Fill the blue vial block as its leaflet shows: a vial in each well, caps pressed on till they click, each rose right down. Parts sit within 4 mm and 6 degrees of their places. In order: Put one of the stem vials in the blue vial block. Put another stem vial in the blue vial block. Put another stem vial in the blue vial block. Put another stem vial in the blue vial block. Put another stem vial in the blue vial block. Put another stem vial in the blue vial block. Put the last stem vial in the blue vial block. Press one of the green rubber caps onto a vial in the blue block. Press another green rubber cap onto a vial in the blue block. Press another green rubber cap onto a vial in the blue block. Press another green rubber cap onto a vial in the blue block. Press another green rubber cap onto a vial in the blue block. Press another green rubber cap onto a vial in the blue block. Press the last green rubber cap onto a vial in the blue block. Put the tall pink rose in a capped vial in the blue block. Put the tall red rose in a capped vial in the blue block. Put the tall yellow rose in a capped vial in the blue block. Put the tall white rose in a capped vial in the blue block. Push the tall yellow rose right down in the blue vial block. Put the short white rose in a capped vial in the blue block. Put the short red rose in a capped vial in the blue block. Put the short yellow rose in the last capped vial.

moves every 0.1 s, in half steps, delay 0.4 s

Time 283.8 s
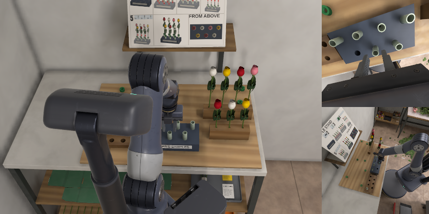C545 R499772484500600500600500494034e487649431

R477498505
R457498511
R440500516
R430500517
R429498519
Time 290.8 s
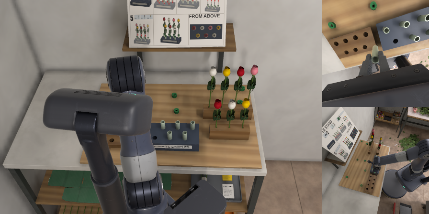C545 R465757490500600500600500494019e474646425

R520556495
R504550499
R499532499
R499516499
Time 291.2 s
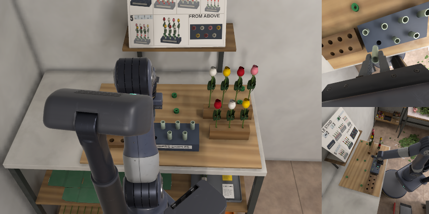C545 R481759486500600500600500494019e479645422

hold
hold
hold
R499502499
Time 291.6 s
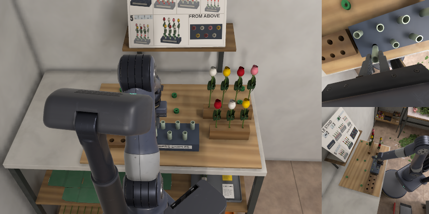C545 R483769485500600500600500494019e480648429

R497506497
R499508499
R500508500
R500508500
R500508497
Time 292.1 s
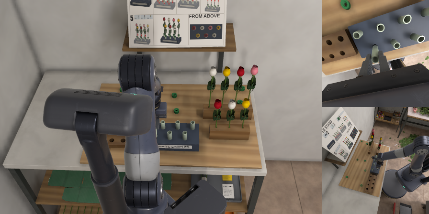C545 R483770485500600500600500494019e480648430

R500508497
R500510500
R500516500
R500520500
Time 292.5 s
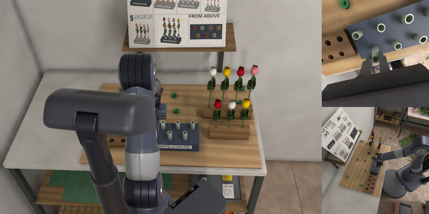C545 R483772485500600500600500494019e480648431

R500522500
R500522500
R501522499
R501518499
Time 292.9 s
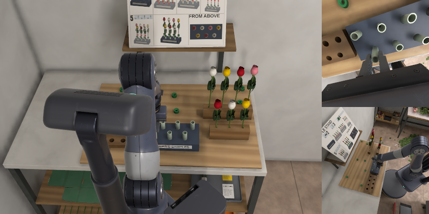C545 R483775485500600500600500494019e480649433

R500512500
R500508500
R500504500
hold
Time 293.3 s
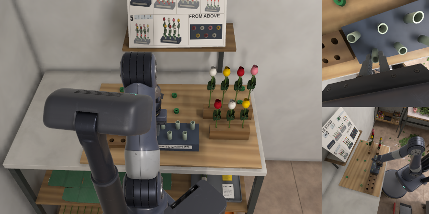C545 R483780485500600500600500494019e481652437

hold
R500502500500500500523
hold
hold
hold
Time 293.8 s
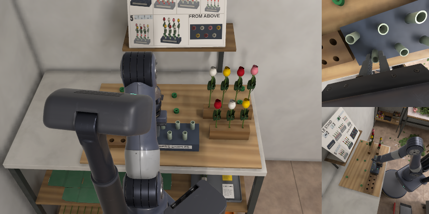C545 R483781485500600500600500494019e481652439

hold
hold
hold
hold
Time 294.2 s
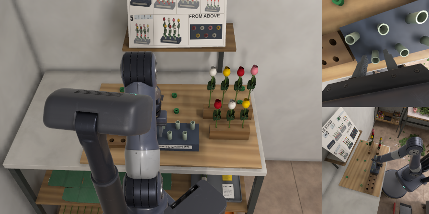C545 R483782485500600500600500494042e481653439

R500494497
R501486499
R501472499
R500458497
R497458497
R499468499
R500484500
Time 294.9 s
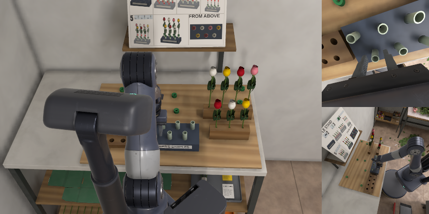C545 R483780485500600500600500494042e481652438

R500494500
hold
hold
hold
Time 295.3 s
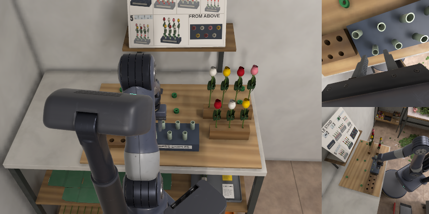C545 R483772485500600500600500494042e480649431

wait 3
R498500507
R495500518
R489500535
R486498549
R486500558
R485500562
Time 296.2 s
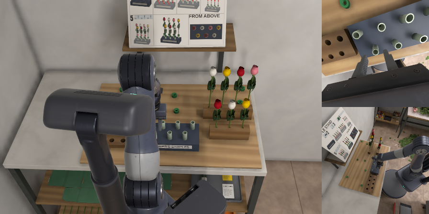C545 R482772485500600500600500494042e480649431

R483500563
R483500563
R485500559
R485500559
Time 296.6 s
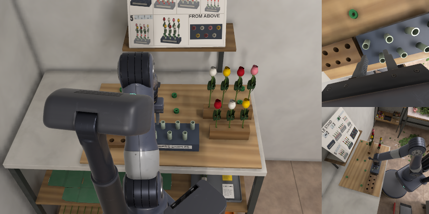C545 R480772495500600500600500494042e479652437

R486502558
R486504555
R489514544
R492528530
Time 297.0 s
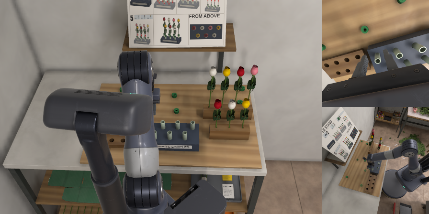C545 R476772509500600500600500494042e477657446

R497544517
R498554507
R501560501
R501560499
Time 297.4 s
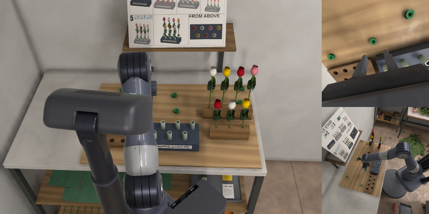C545 R472774521500600499600500494042e476664454

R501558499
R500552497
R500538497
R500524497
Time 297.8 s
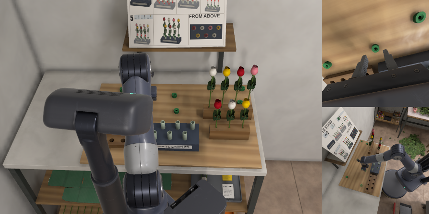C545 R472785523500600499600500494042e475671460

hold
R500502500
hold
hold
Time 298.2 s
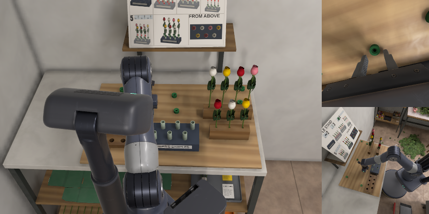C545 R472796523500600500600500494042e475677465

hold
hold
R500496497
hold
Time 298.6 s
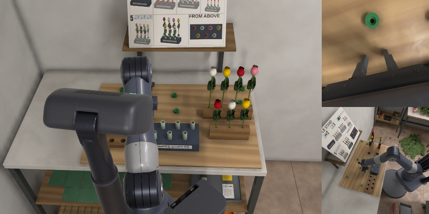C545 R472798523500600500600500494042e475678466

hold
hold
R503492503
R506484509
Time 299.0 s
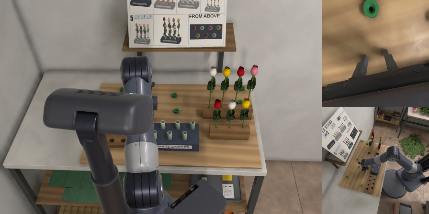C545 R472798523500600500600500494042e475678466

R507472519
R509466527
R512470538
R515482547
R517492553
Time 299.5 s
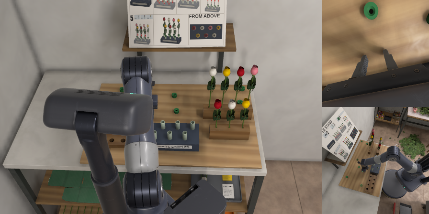C545 R472796524500600500600500494042e475677465

R517498553
R516504551
R513508545
R507510530
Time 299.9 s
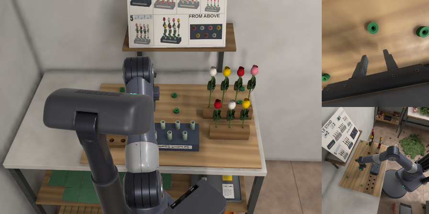C545 R475790534500600500600500494042e477681468

R501510516
R500508506
hold
hold
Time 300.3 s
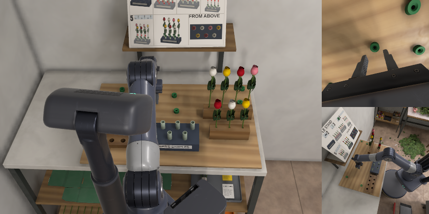C545 R478791544500600499600500494042e478688472

hold
R501502499
R501508499
R501516499
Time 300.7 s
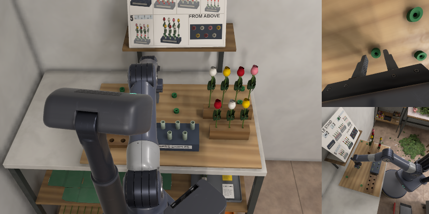C545 R478793546500600500600500494042e478691474

R501520499
R501516499
R501508499
R501504499
hold
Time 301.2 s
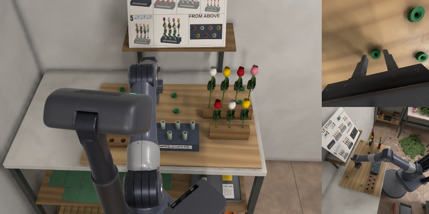C545 R478795546500600500600500494042e478692474

hold
hold
R500498497500500500460
R500498497500500500460
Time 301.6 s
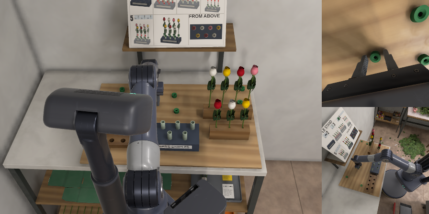C545 R479798546500600500600500494042e479694475

R500498497500500500460
hold
hold
hold
hold
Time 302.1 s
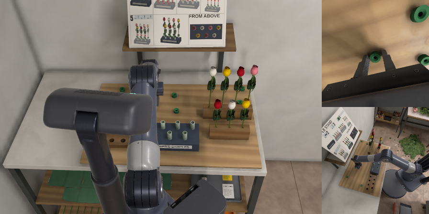C545 R479798546500600500600500494030e479694475

hold
R501488499
R501478496
R500464486
R498454477
R496452465
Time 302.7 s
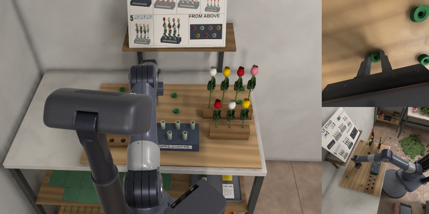C545 R479798546500600500600500494025e479694475

R498458452
R497462445
R495466443
R491466442
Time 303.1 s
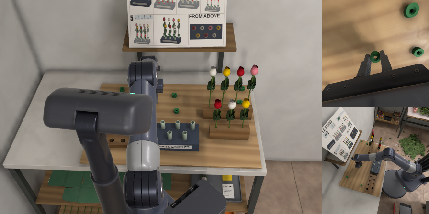C545 R479790543500600500600500494025e479688472

R492466443500500500500
R494462442
R495462443
R495462443
